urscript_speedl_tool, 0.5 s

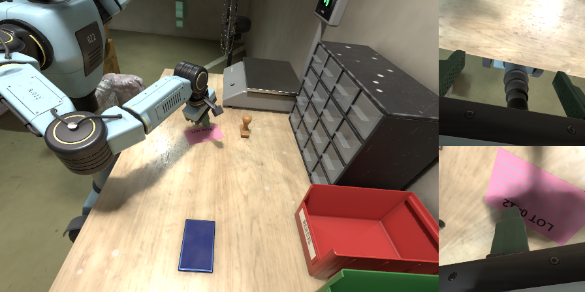R -3 453 598, 23 93 29, -48 36 -80, 0. L -109 197 844, -1 100 -1, -3 -1 -100, 110. Camera 484, 6 68 73, 100 -9 0

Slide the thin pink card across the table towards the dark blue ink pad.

speedl(in_tool([0.004, 0.021, 0.034, 0.00, 0.00, 0.00]), a=5) # right
rq_move(255) # right
speedl(in_tool([0.000, 0.000, 0.000, 0.00, 0.00, 0.00]), a=5) # left
rq_move(0) # left
